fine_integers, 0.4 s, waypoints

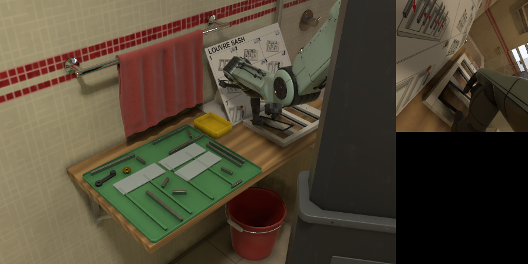R 611 185 31, -22 -24 -95, 76 -65 -1, 32, tips 20 21 132, 21 90 132, 8 54 78, -13 50 69. Base. Camera -695 204 832, 82 15 -55, 18 -98 0
61147,18544,3133,26999,12550,-4541,3194,2042,2097,13167,2148,9043,13190,782,5358,7792,-1346,5031,6936,0,0,0

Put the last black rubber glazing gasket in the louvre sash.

61391,18724,2990,27025,12592,-4564,1649,2099,2396,13069,2151,8726,13089,783,5367,7794,-1344,5035,6927,-1,-1,3
